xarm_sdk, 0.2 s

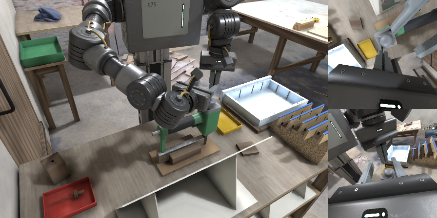R 557 -8 307, -61 77 -17, 79 62 -1, 51. L 514 49 271, 0 0 -100, -43 -90 0, 3. Base. Camera 1093 -322 687, -75 25 -61, 31 95 1
right.set_servo_cartesian([557.0, -8.1, 307.2, -178.3, -80.1, 126.4])
right.set_gripper_position(390)
left.set_servo_cartesian([514.1, 48.8, 271.1, -179.9, 0.1, -25.7])
left.set_gripper_position(27)
base.move(0.0, 0.0, 0.0)

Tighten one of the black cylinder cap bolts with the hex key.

right.set_servo_cartesian([557.1, -8.4, 307.2, -178.4, -80.0, 126.6])
left.set_servo_cartesian([514.5, 48.2, 269.5, -180.1, -0.1, -25.8])
left.set_gripper_position(0)
